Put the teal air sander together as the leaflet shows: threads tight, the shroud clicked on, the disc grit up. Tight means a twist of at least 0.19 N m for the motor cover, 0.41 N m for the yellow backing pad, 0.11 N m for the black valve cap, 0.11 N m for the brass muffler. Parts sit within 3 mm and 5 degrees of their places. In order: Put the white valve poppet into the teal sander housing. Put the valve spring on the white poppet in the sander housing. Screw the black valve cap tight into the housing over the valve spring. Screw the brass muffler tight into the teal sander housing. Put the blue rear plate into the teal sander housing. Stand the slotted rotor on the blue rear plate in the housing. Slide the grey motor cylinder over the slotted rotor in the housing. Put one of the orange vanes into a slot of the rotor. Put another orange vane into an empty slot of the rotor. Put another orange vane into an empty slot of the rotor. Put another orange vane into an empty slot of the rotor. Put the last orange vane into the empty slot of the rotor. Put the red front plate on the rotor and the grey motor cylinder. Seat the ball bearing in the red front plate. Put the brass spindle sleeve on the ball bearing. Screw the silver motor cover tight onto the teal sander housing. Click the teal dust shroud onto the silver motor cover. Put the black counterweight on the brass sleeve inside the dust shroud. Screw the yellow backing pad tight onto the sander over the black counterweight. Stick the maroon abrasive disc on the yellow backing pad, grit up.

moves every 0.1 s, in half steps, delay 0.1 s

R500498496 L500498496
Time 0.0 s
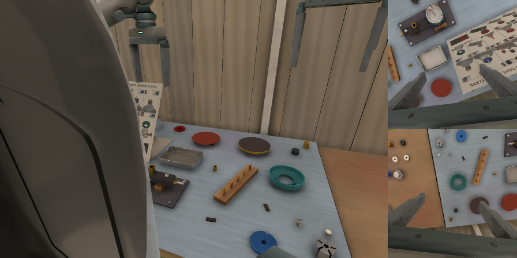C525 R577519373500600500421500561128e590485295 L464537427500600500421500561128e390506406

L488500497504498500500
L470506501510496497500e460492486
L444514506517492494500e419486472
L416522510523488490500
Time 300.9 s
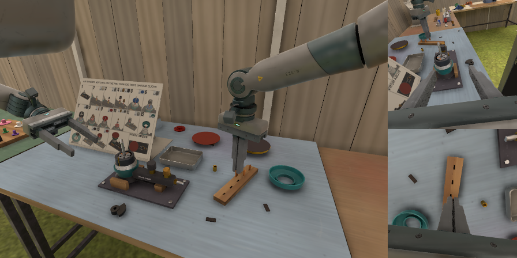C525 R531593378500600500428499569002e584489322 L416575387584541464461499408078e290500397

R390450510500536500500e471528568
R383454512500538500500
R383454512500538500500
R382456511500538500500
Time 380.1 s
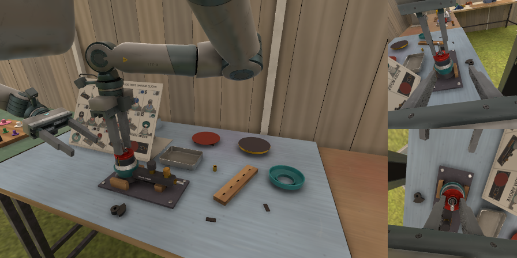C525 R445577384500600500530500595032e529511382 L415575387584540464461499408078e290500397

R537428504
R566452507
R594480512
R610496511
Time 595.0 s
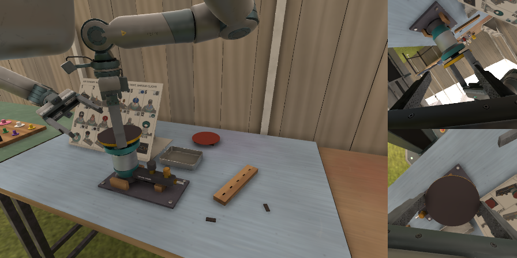C525 R445566384501600499463501593128e527487396 L415560398582519447556459572103e297494412

hold
R501498496
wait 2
R501498496500500500496
hold
R501498496500500500496
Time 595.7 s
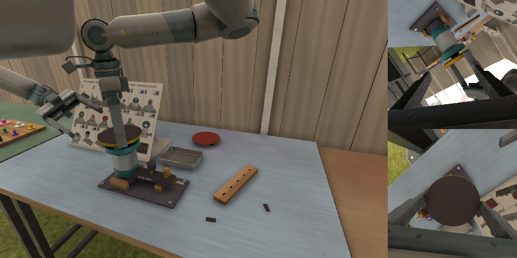C525 R445566384501600499462501593124e527487396 L415560398582519447556459572103e297494412

hold
R501498496500500500496
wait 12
R501498498
hold
hold
R501498498500510500500
R501498498500540500500
R501498498500572500500
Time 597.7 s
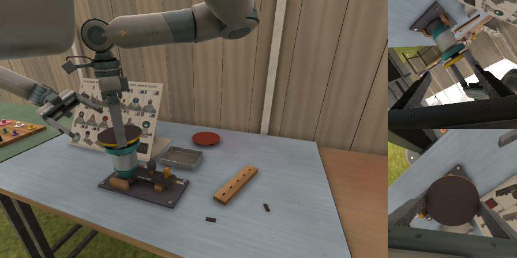C525 R445566384501600499464502593123e527487396 L415560398582519447556459572103e297494412

R501498498500596500500
R501498498500608500500
R501498498500612500500
R501498498500612500500
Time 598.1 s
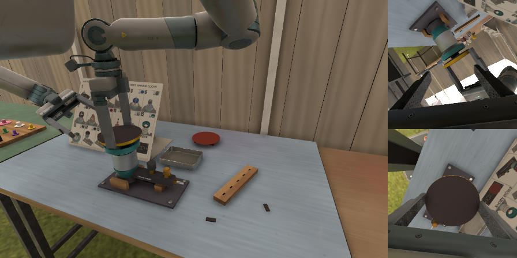C525 R445566384501600498511502599123e529494392 L415560398582519447556459572103e297494412

R501498498500612500500
R501498498502612501500
R501498498502614501500
R501498498502614501500
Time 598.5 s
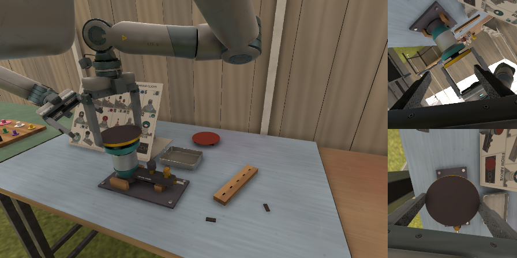C525 R445566384500600498565502576123e529502387 L415560398582519447556459572103e297494412

R501498498502614501500
R501498498500614500500
R501498498500614500500
R501498498500614500500
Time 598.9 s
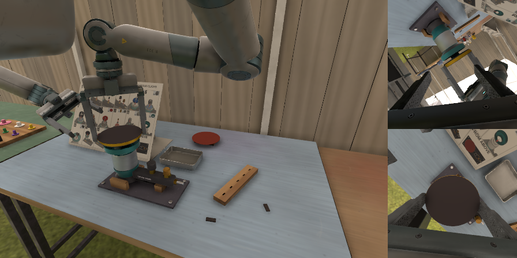C525 R445566384499600499596501526123e529512381 L415560398582519447556459572103e297494412

R501498498500614500500
R501498498500612500500
R501498498500612500500
R501498498500612500500
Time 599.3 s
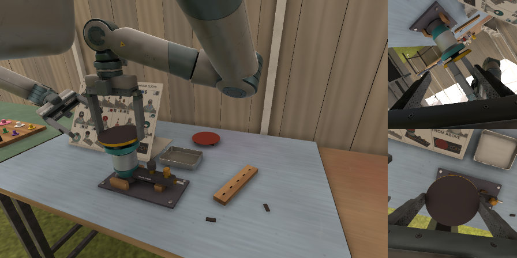C525 R445566384498600499595501468123e527521375 L415560398582519447556459572103e297494412

R501498498500614500500
R501498498501614498500
R501498498501604498500
R501498498500574500500
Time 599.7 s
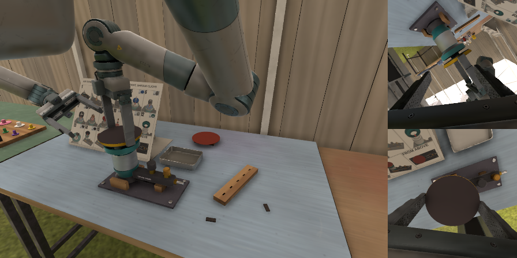C525 R445566384498600500560501420123e524530368 L415560398582519447556459572103e297494412

R501498498500542500500
hold
hold
hold
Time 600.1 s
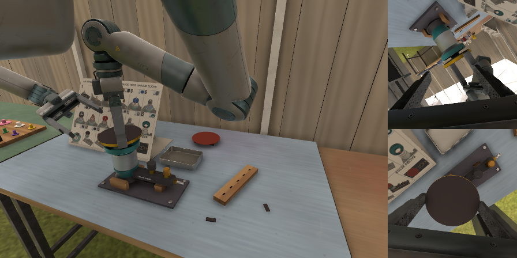C525 R445566384499600501538501408123e522532366 L415560398582519447556459572103e297494412

hold
R501498498500500500514e508486512
hold
hold
R501500496
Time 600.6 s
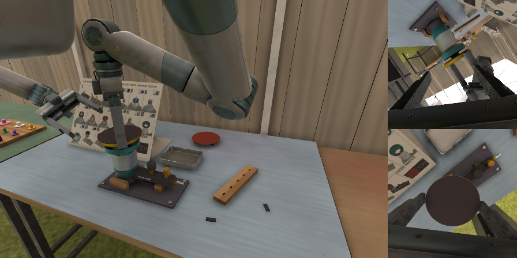C525 R445566384499600501538501407128e523531367 L415560398582519447556459572103e297494412

hold
hold
hold
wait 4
R501498496500500500496
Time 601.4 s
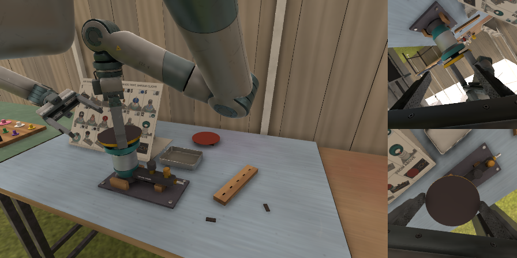C525 R445566384499600501538501407128e523531367 L415560398582519447556459572103e297494412

hold
R501498498500500500496
hold
hold
R501498498500500500506
hold
hold
hold
hold
hold
hold
R501498496
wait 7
R501498496500500500515
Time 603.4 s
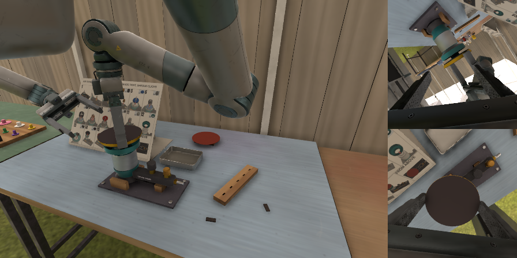C525 R445566384499600501538501407123e523531367 L415560398582519447556459572103e297494412

hold
hold
hold
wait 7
R501500498500492500500
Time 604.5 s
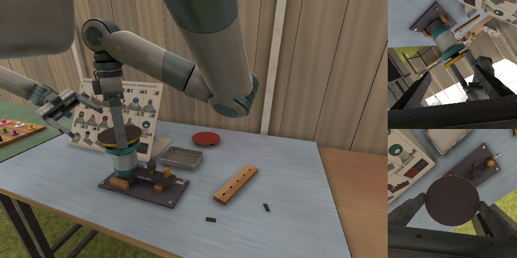C525 R445566384499600501538501407128e523531367 L415560398582519447556459572103e297494412

R501500498502470501500
R501498498502444501500
R501498498503426499500
R501498498501416498500
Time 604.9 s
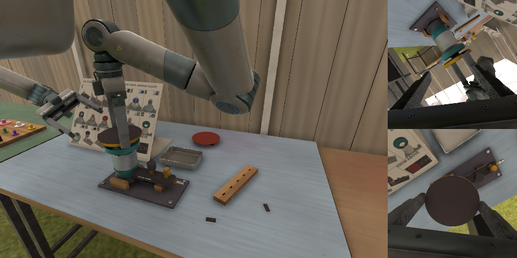C525 R445566384498600501552502415128e524529368 L415560398582519447556459572103e297494412

R501498498501414498500
R501498498500412500500
R501498498502412501500
R501498496500412500500
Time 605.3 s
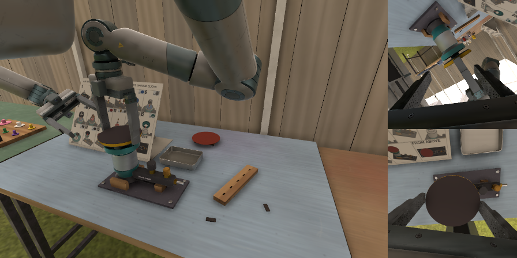C525 R445566384499600501585501447128e527522374 L415560398582519447556459572103e297494412

R501498496500412500500
R501498496500412500500
R503498497502412501500
R503498497502414501500
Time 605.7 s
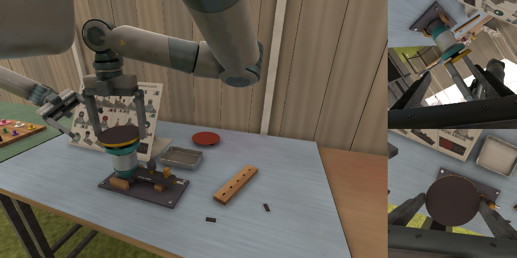C525 R445566384499600501600501491128e529515379 L415560398582519447556459572103e297494412

R501498498502414501500
R501498498500412500500
R499498497501412498500
R501498498501412498500
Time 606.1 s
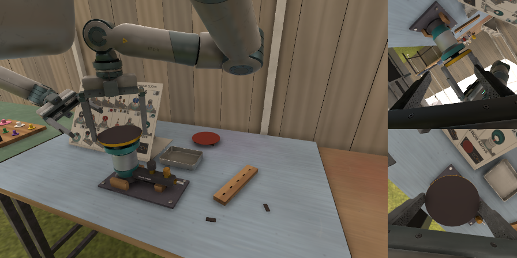C525 R445566384499600501593501536128e530508383 L415560398582519447556459572103e297494412

R501500496503412499500
R501498496500412500500
R501498496500412500500
R501498496500412500500
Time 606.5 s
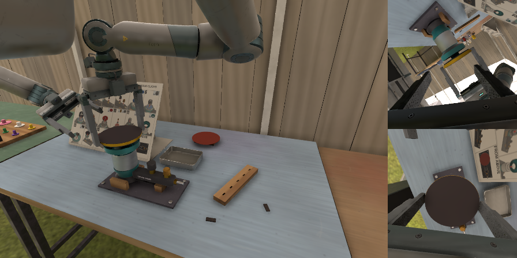C525 R445566384499600501567500574128e530502387 L415560398582519447556459572103e297494412

R501498496502414501500
R501498496502414501500
R501498496502414501500
R501498498501412498500
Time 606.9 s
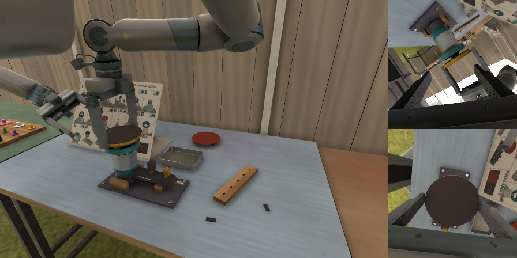C525 R445566384498600501527499596128e530495391 L415560398582519447556459572103e297494412

R501498498501412498500
R501498498501412498500
R501498498500420500500
R501500496500444500500
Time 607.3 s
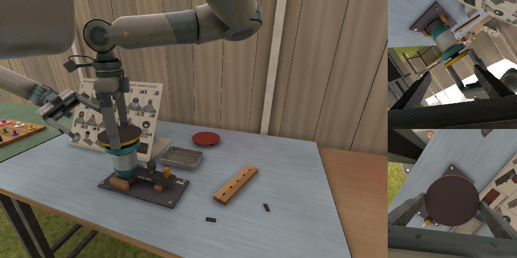C525 R445566384499600501481499598128e529488394 L415560398582519447556459572103e297494412

R501498496500468500500
R501500496
hold
hold
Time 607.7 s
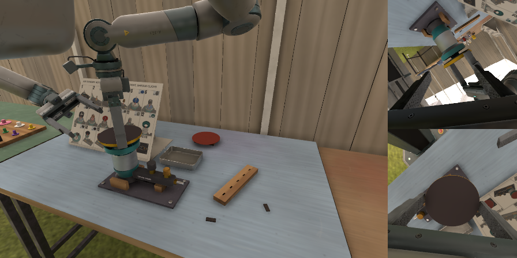C525 R445566384499600501462499593128e528485396 L415560398582519447556459572103e297494412

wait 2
R501498498500500500496
hold
R501498498502500501496
hold
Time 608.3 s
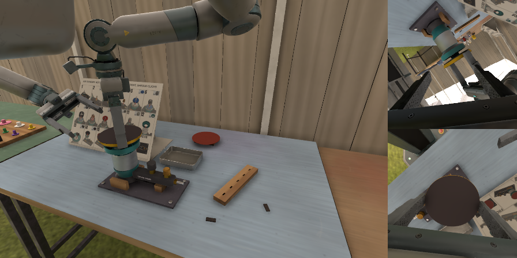C525 R445566384499600500462499593124e528485396 L415560398582519447556459572103e297494412

R501498498502500501496
hold
R501498498500500500500
hold
hold
R501498496500500500506
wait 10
R501498498500504500500
R501498498500516500500
R501498498500528500500
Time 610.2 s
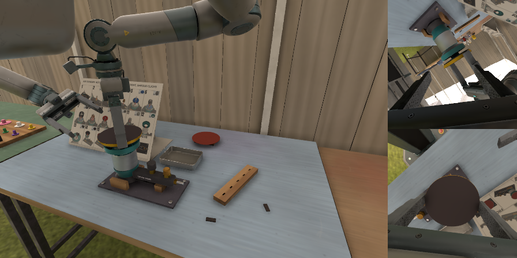C525 R445566384499600500463499593123e528485396 L415560398582519447556459572103e297494412

R501498498500538500500
R501498498499542502500
R501498498499544502500
R501498498499544502500
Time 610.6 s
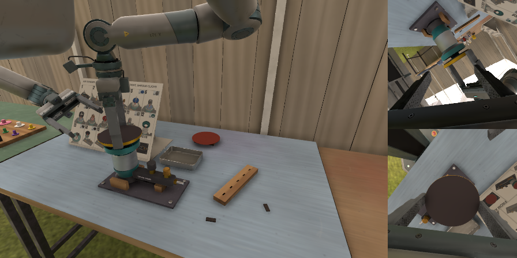C525 R445566384499600501481499598123e529488395 L415560398582519447556459572103e297494412

R501498498498544499500
R501498496498544499500
R501498496498544499500
R501498496497544501500
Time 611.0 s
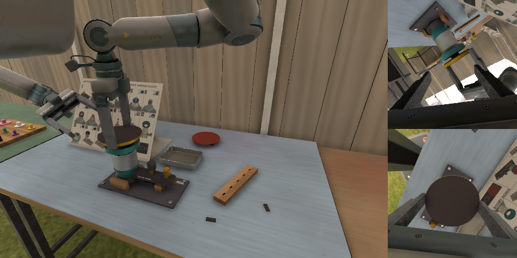C525 R445566384499600501504499600123e530491393 L415560398582519447556459572103e297494412

R501498496497544501500
R501498496497546501500
R501498496497546501500
R501498496497548501500
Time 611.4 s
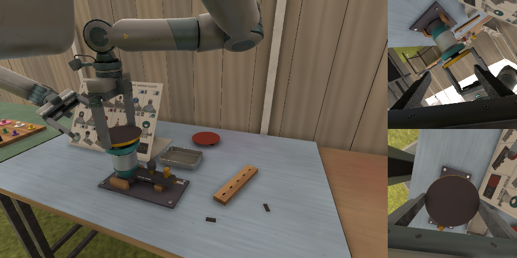C525 R445566384499600501525499597123e530495391 L415560398582519447556459572103e297494412

R501498496497546501500
R501498498500496500500
hold
hold
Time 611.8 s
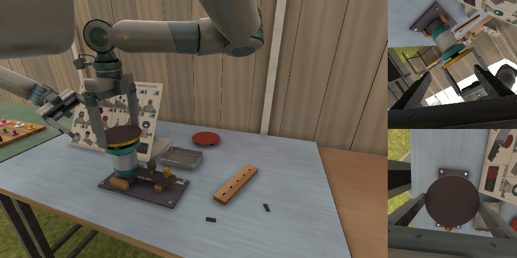C525 R445566384498600501540500592124e531498389 L415560398582519447556459572103e297494412

hold
hold
R501498498500500500515
hold
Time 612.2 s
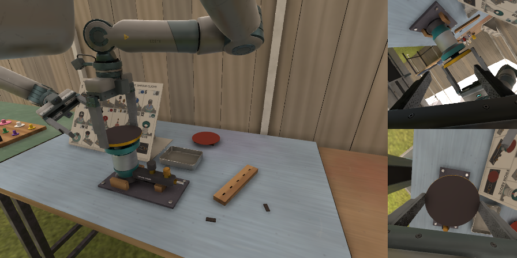C525 R445566384498600501534500594124e531497390 L415560398582519447556459572103e297494412

hold
hold
hold
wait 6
R501500496500488500500
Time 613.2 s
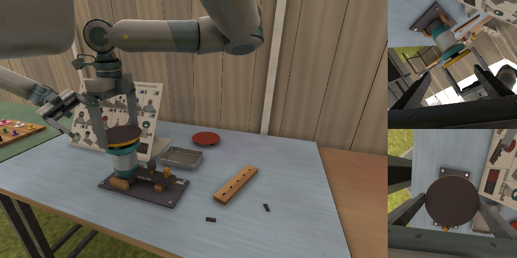C525 R445566384499600501534500594128e530497390 L415560398582519447556459572103e297494412

R501500496500464500500
R501500496502440501500
R501498498502424501500
R501498498503416499500
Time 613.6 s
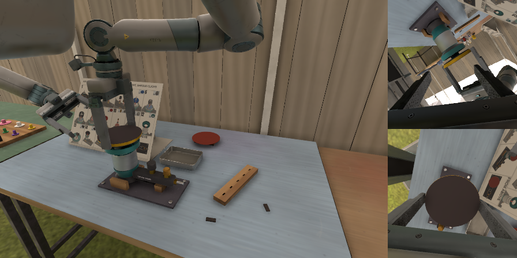C525 R445566384498600501516500599128e530495391 L415560398582519447556459572103e297494412

R501498498503414499500
R501498496501412498500
R500498496500412500500
R500498496500412500500
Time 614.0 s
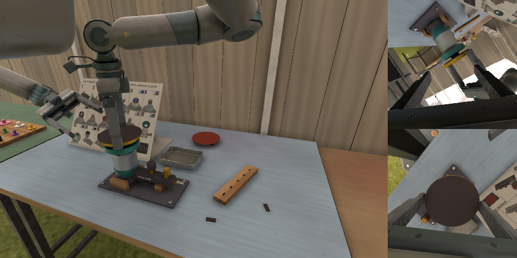C525 R445566384499600501471499596128e529489394 L415560398582519447556459572103e297494412

R501498496500424500500
R501498496500448500500
hold
hold
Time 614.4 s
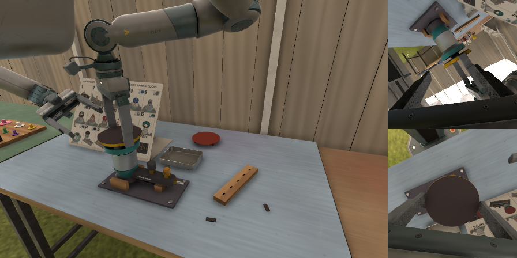C525 R445566384498600500438499578128e528483397 L415560398582519447556459572103e297494412

hold
hold
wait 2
R501500498502500501496
hold
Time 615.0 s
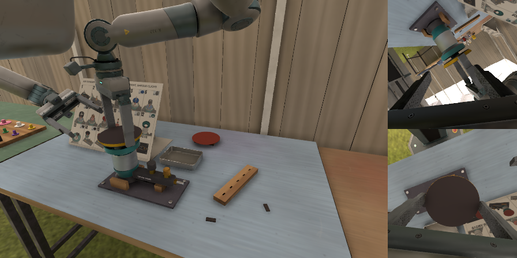C525 R445566384498600500436499577128e528482397 L415560398582519447556459572103e297494412

R501498498500500500496
hold
R501498498500500500496
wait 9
R501498496
hold
hold
hold
hold
hold
R501498496500504500500
R501498496500514500500
R501498496500522500500
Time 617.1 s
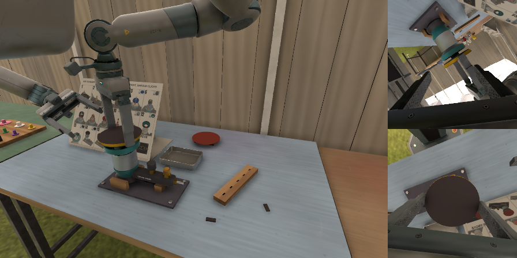C525 R445566384498600501436498577123e528482397 L415560398582519447556459572103e297494412

R501498496500530500500
R501498496500498500500
hold
hold
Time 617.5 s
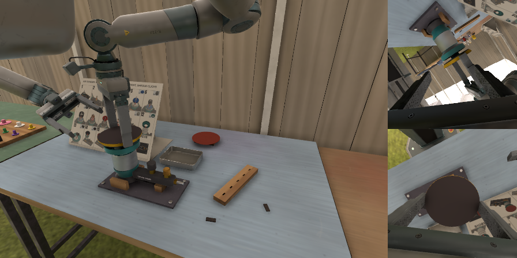C525 R445566384498600501442498581123e528484396 L415560398582519447556459572103e297494412

hold
hold
R501498496500494500515
hold
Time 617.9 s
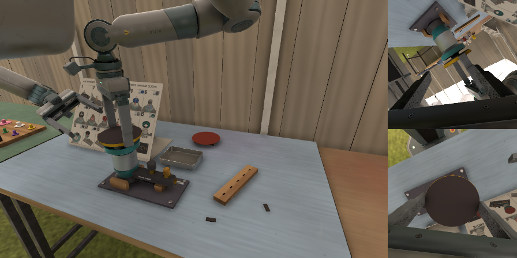C525 R445566384498600501439498580123e528483396 L415560398582519447556459572103e297494412

hold
hold
hold
hold
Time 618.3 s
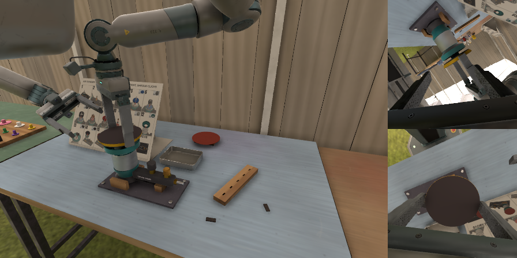C525 R445566384498600501438499578128e528483397 L415560398582519447556459572103e297494412

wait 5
R501478498
R504460500501500498500
R522448509
R544454520
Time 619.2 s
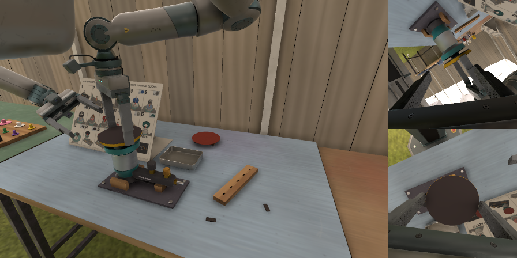C525 R445564384498600501438499578128e528481397 L415560398582519447556459572103e297494412

R571474533
R593494541
R606506548
R610514552
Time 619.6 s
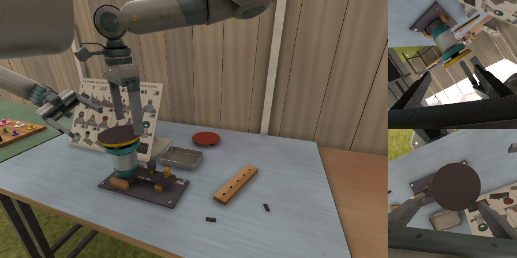C525 R453559388499600501438499578128e537475394 L414560398582519447556459572103e297494412

R612514553
R612516553e584470441
R612516553
R612516553
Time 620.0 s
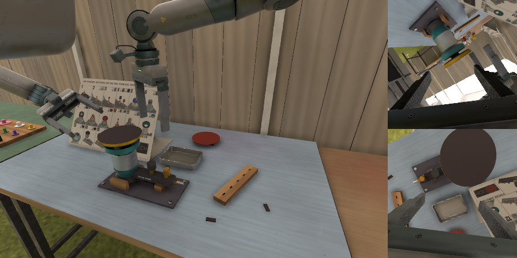C525 R470561397499600501438499578128e552471385 L415560398582519447556459572103e297494412

R614514554
R614516554
R604524558
R589534568
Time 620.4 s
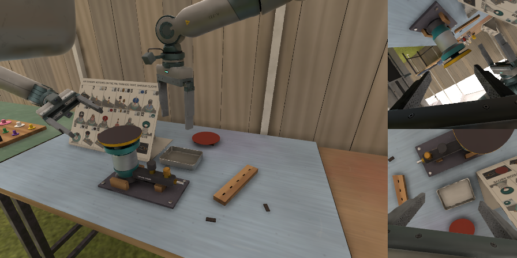C525 R487564405499600500438499578128e562468376 L415560398582519447556459572103e297494412

R570546579
R555556589
R547562594501500498500e471528525
R543564597
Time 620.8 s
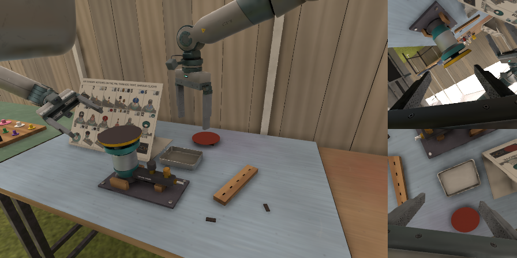C525 R499570417499600500438499578128e565469373 L415560398582519447556459572103e297494411

R543564597
R544566595
R543566597
R542568594
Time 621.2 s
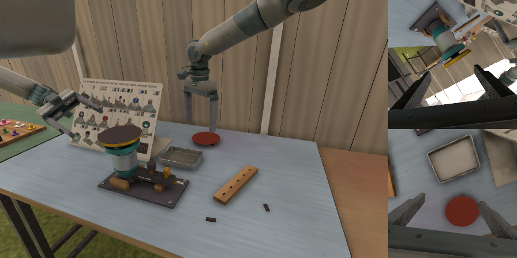C525 R506580432499600499438500578128e559474377 L415560398582519447556459572103e297494411

R534574587
R525580572
R513576553
R505566532
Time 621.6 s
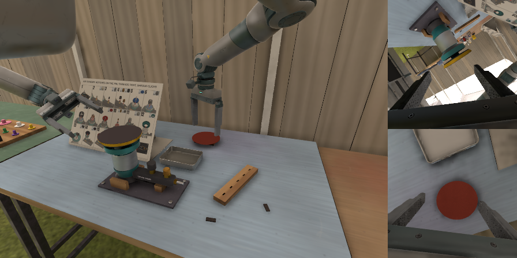C525 R512592445499600499438500578128e551482382 L415560398582519447556459572103e297494411

R500544515
hold
hold
hold
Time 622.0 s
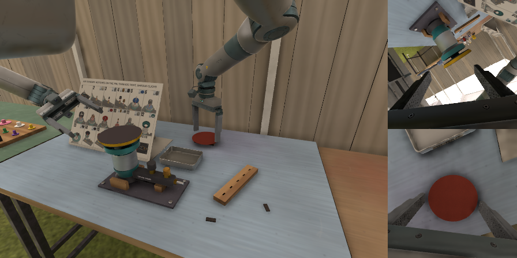C525 R512600450499600500438500578128e546489384 L415560398582519447556459572103e297494411

hold
hold
R499502497
R500506500
R500508500
